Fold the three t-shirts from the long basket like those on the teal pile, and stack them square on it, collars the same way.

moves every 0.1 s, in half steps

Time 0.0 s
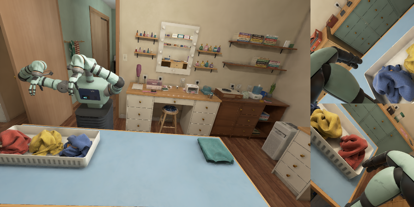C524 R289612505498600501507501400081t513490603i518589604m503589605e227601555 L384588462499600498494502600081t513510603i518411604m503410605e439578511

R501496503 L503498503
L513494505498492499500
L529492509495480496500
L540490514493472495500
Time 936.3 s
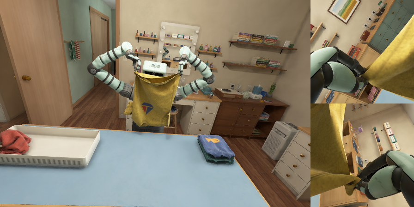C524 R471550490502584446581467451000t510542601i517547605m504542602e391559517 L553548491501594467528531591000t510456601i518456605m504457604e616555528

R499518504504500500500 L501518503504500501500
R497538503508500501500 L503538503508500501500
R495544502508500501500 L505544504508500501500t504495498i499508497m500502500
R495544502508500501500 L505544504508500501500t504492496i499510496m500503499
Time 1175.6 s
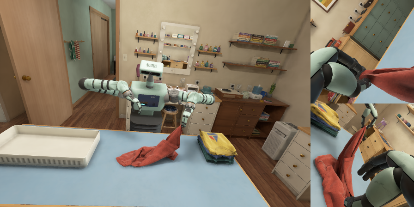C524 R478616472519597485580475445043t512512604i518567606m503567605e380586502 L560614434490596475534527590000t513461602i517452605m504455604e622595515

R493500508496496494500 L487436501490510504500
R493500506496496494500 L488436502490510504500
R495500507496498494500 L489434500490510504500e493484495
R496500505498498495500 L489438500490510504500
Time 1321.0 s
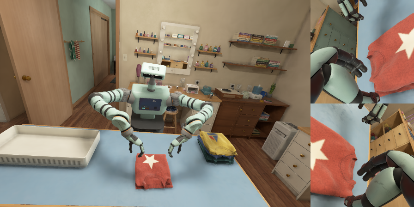C524 R486642397497599490594499466040t513513604i518566605m503566605e415594458 L544642397501600492587504549040t512487604i518435605m503434605e604597475

R510538476490478494500 L495538476488522504500
R511538478489478491500 L494538478488522504500
R512540481489478491500 L491540479487522506500
R514542482489478491500 L489542480487522506500
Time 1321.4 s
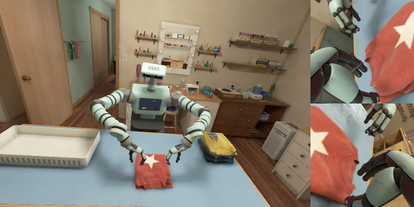C524 R489652391506598482598491484040t513513604i518566605m503566605e418605455 L542651391495598483594511532040t512487604i518434605m503434605e601607472

R516542483489478491500e532550491 L487542480487522506500
R514544482490478494500 L489542478489522506500
R513542484490478494500 L491542479489522506500
R512540486490480492500 L490540481489520506500
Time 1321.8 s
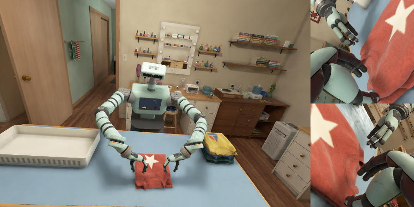C524 R492662386515596477599485502040t513513604i518566605m503566605e425616454 L538661385486596477597518515040t512487604i518434605m503434605e594618469

R507522492493488495500 L493522491492512503500
R502504501496496499500
R500496504 L499494504
hold
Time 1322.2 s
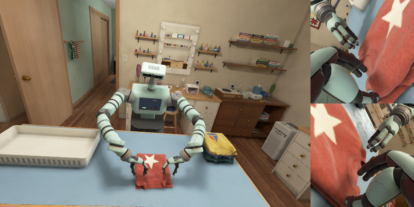C524 R493664385518595475598483506040t513513604i518566605m503566605e428620453 L537663384484596475598519511040t512487604i518434605m503434605e592621468

hold
hold
hold
R499504504 L502504505
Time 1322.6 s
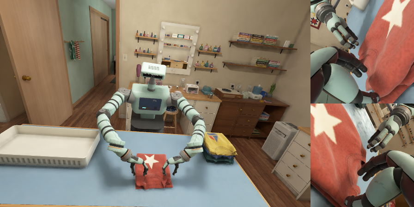C524 R493665385517595475598483505040t513513604i518566605m503566605e428620453 L538663384485596475598519511040t512487604i518434605m503434605e591621468

R499512504 L504514506
R500516504 L505518504
R501518503 L506518502
R499518502 L503516503
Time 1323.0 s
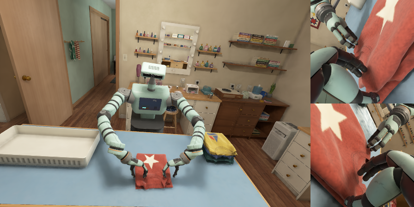C524 R493669384517595475598483505040t513513604i518566605m503566605e429622453 L539668384484596475598519511040t512487604i518434605m503434605e591624468

R499516504 L500516504
R500516504 L500516504
R500516504 L500518504
R499518504 L499518502
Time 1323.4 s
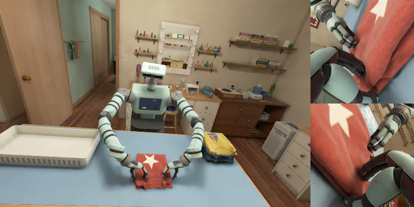C524 R493674385518595475598483505040t513513604i518566605m503566605e430625454 L539672384485596475598519511040t512487604i518434605m503434605e591626469

R499516502 L499516502e484506496
R501508503
hold
Rt501500500 L499500502t501501500
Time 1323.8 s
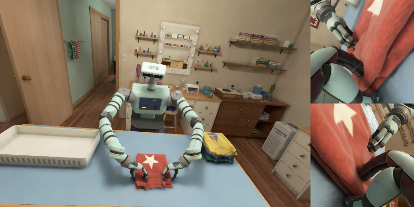C524 R493675385517595475598483505040t512513604i518566605m503566605e431626454 L539674384484595475598519511040t512487604i518434605m503434605e590627468

L499500502
Rt501503500i500497500m500498500 Lt500498500i500503500m500503500
Rt501504500m500499500 L499500502t501496500m500501500
R501504503t502512498i500492499m501497499 L497500501t501488498i500508499m500504499
R504504501t502521496i500487498m501494499 L497502501t502479495i500513497m500506498
Rt503522495i500486497m500492499 Lt502478494i500515496m500508498
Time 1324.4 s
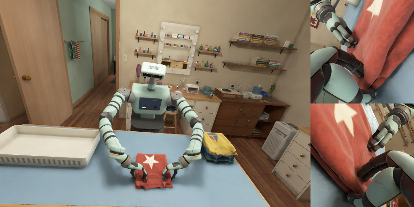C524 R494676385517595475598483505026t513523603i517561605m504562604e431626454 L538674384484595475598519511025t513476603i518440605m503438604e589627468

R501502503t503523492i500482495m500490498 L499500504t502480493i499516496m500509498
R500502504t502517494i499483495m500491498 L499500504500500500500t502485495i499515496m500508499
R499504504i499484495m500493498 L497500503t501489496i500514496m500507499
R499504502t501510496i500484495m500494499 Lt501489496i500514496m500507499
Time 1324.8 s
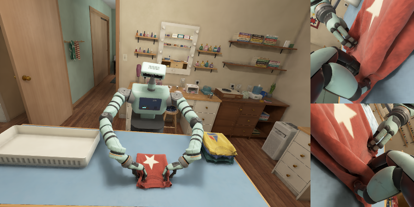C524 R495676385518595475598483505003t514539599i517554603m504553603e431626454 L538674384484595475597519511003t514462599i517447603m503446603e589627468

R499504502t501511495i500484495m500493499 Lt501488494i500515495m500507498
R499504502t502512495i500484495 L497502501t501487494i499516495m500507498
R499506502t502513494i500483494m500492497 L497504501t502486493i500517494m501507498
R499506502t502514493i500482494m500492497 L497504501t502485493i500517494m501508498
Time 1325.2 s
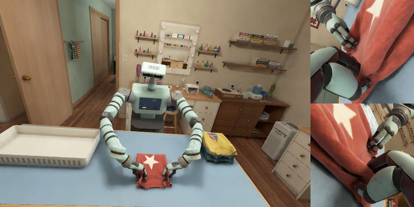C524 R495675385518595475598483505001t514538600i517552604m503552604e432626454 L537674384484595475597519511001t514463600i517449604m503449604e589627468

R501508503t502515493m501492497 L497504501
Rm501492497 L497506503t501483492i498517493m500508497
Ri499482493m501491497
Rt502517492 Li499517493m500508497
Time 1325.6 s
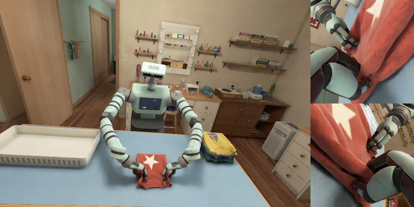C524 R495675385518595475598483505001t515537601i518551605m504551605e432627454 L537674384484595475597519511001t514463601i515449604m504450604e588627468

Rm500491496 Li501518493
Ri498482493m500491496
Ri498481492 Lt502482491
Rt501518491m500490496 Li500519492m500508496
hold
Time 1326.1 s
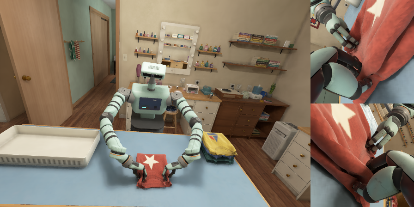C524 R495675385518595475598482505001t515537601i519551605m503551605e432626454 L537674384484595474597520511001t516464601i523451605m504450605e588627468

R499510502 Lt501481491m500509496
Li493516493
R499508504 L501506503t500479489
R499498504m501490495 L501496503t501478489
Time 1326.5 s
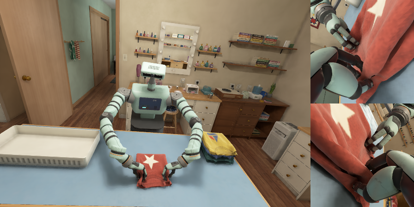C524 R495675385518595475598483505001t515537601i520551605m503551605e432626454 L536674384484595475597520511001t515465602i523452604m503451604e588627468

R499486504i497481492 L501484503
R500476504 L499474504i494516493
R501470507e499480497 L497470507m501509496
R500468511t501512495i501485495m500493497 L498468510t501478489
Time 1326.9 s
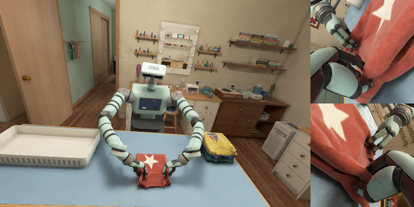C524 R496671385517595475598483505001t513537601i515551605m504550605e430623453 L536669384484596475598519511001t516465603i525453604m504451605e590625468

R501468509t501505499i502490497m500496498 L499468508
R500470506 L498470506t501477488
R500470506t500506498m500495498 L499472504t501476488
R500470504 L498472506
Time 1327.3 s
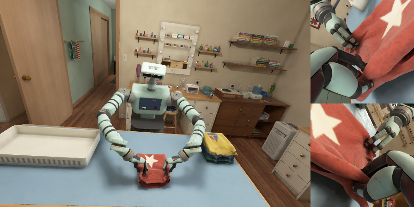C524 R496664386517595475598483505002t514536602i517551606m504550605e428620453 L536663385484595475598519511001t515466603i525454604m504451605e592621468

R502474505 L498472506
R500484506 L498482506m500509496
hold
L501498503m500510496
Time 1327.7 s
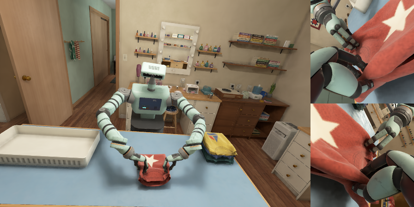C524 R496662386517595475598483505002t514536602i517550606m503550605e427618453 L536660385484595475598519511000t515466603i525454604m504451605e593620468

hold
Li492515493
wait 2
Lt502475487
L499496504t501476488
R500486511498500499500t500506498 L497486512498500499500t501477489i492514494
R498472521494502500500i500491497 L497474523494500500500m499509496e522484509
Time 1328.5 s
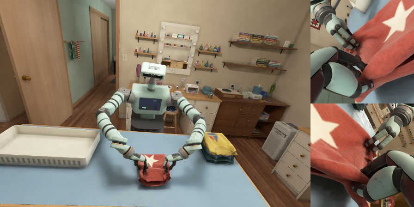C524 R496661387518595475598483505002t514536602i517550606m503549605e426618453 L536659386485595474598519511001t514466603i522453605m504452605e594619469

R498464527492502499500t500505498 L497466529492500499500t502478490
R499464530494500500500t500508497i500490496 L497464529494498500500i499517493
R498466527494500500500t500510496i499489496m500495498 L496466526494498500500t504478490
R498468525494500500500t500513495i499488495m500494497 L497466525494500500500
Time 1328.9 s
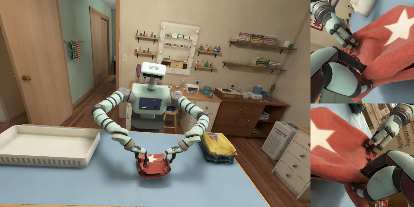C524 R496654392517593469598483505002t514535603i518550605m503549605e419613455 L535652391486594468598519511000t514466604i523454605m502453605e601614472

R498466525494500500500t501515494i499486495m500493497e480476507 L497466525494500500500
R497464525494502500500t501517492i499485493 L496466526494500500500i493513494
R498464527494502500500t501518492i499483493m501492497 L498466527494500500500
R498466527494500500500 L498464525494498500500
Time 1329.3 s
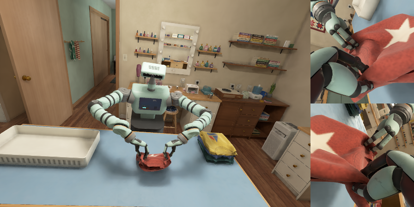C524 R495646397517592463599484505001t514536602i516550605m503549605e413607458 L534645396486592463598519511000t513466604i522455605m503453605e606610476

R498466527496500500500t502515493i501485494 L498466527
R499468530i501484494 L496468531496500499500
R499470530499500502500t501511495i500487495m500494497 L498468532
R496470531t500514494i499485494m500493496 L498468532
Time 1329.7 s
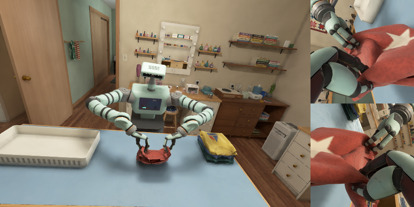C524 R495640403516591461599484505001t515536603i518550606m504549606e409602460 L534637402487591460598518511000t513466604i522454605m502453605e610605479

R496468531497500501500t501516493i498484494m500492496 L496468531499500497500
R498466532t501518492i499483493m500491496 L496470531
R498468532499500502500t501518491 L496470531499500497500e505476509
R496468531t501519491 L497468529
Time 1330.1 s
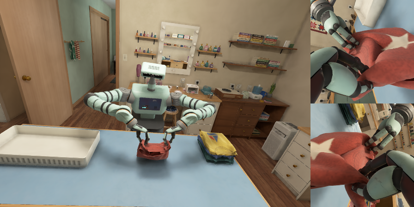C524 R494633409515590459599486505001t515536603i520550606m503549606e406597462 L533631409489591459598517511000t513466604i522454605m502453605e613600482

R497468533499500502500 L496468531
R498468532 L497468533499500497500
R498466532501498503500i496483493 L498464532501502496500
R498462532505498504500 L496462531508502497500
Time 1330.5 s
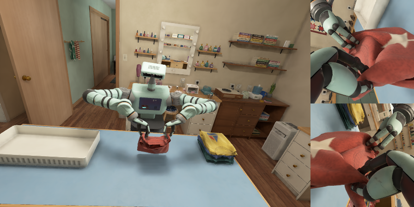C524 R494626416514590459599487505001t515535603i521549606m503549606e403592465 L533624415490591459598515511000t513466604i522454605m502453605e615595485

R498462532509498504500e502472505 L496460531510502497500
R496462531509498504500 L496460531510502497500e496476505
R496462531509500504500e502480505 L496462531510500497500
R497458533509500504500 L495458535509500499500
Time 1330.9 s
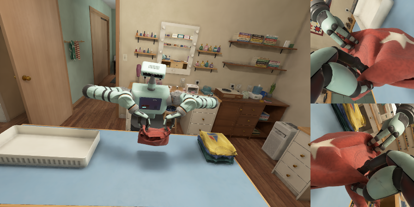C524 R493618423512593465599490505001t516535603i522549606m503549606e403585468 L532616422492593465599513511000t513466604i522454605m502453605e614589487

R497466533511498504500t499515494i495487495m501492497 L497466533512502498500
R499458530509498504500i495487494 L498458527510502497500
R498460525509498504500 L498462525512500498500
R500460522511498504500t499509497i497490496m500495497 L497460523512500496500
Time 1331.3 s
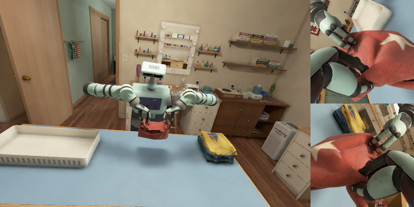C524 R492610429509596472600492505001t515535603i519549606m504548606e404581469 L532609428493596474599510511000t513466604i522454605m502453605e614584488

R501460520511500504500t499508498i498491497 L498458521512502496500
R498460521512500507500t499508497m500495498 L497460518512502496500
R497460518512498507500 L497460518512500496500
R499462519511498504500i499490497 L497460518512500496500
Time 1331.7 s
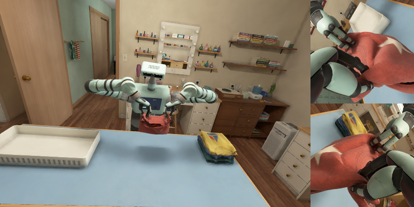C524 R492601434505598482600496506002t514534604i518549606m503548606e407576469 L531600432496598483599506511000t513466604i522454605m502453605e611579487

R498474514507500503500 L499474513507500499500
R498488506 L500488506
Rt500510497
L499498502
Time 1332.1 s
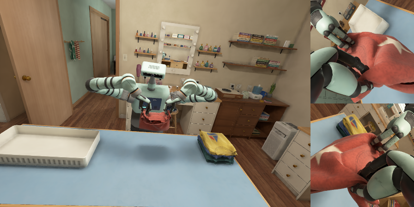C524 R492598435503599485600497506002t514534604i518548606m503547606e408575469 L531597434496599486599505512000t513466604i522454605m502453605e610578487

hold
Rm500495498
Ri499490496
L499498502
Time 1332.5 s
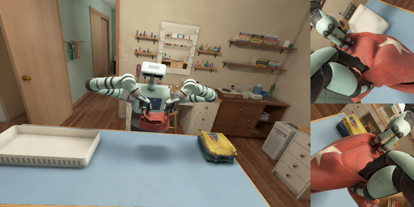C524 R492598435503599485600497506002t514534604i518549606m503547606e408575469 L531598434496599486599505511000t513466604i522454605m502453605e610578487

Rt500511496
hold
hold
hold
